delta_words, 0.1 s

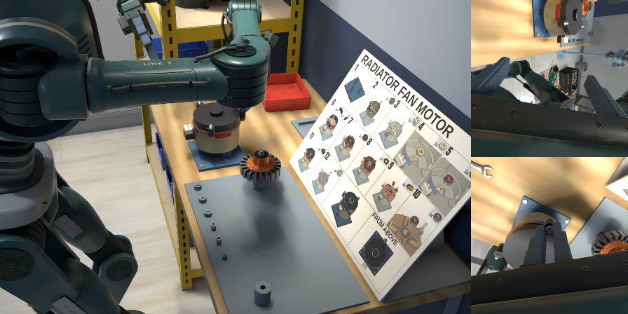R 20 586 1044, 0 100 0, 83 0 -56, 12. L -202 532 1204, 40 59 -70, -5 -75 -66, 110. Base. Camera 711, 0 57 82, 100 -1 0

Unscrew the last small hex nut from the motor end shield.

R right 0 close 3 B500500500
